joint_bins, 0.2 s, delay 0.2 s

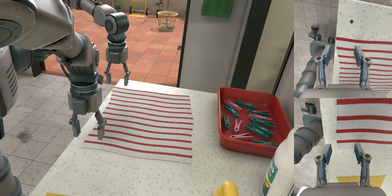R joints 129 -14 -109 110 -62 55 8, 248 145 39, 0 0 -100, 98 19 0, 56. L joints 64 125 -68 143 97 -74 -59, 190 459 41, 0 0 -100, 98 19 0, 56. Torso joints 319. Camera 544 -302 463, -25 82 -51, 95 32 5

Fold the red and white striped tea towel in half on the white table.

124 126 122 128 123 123 129 149 125 125 121 128 120 135 132 149 128
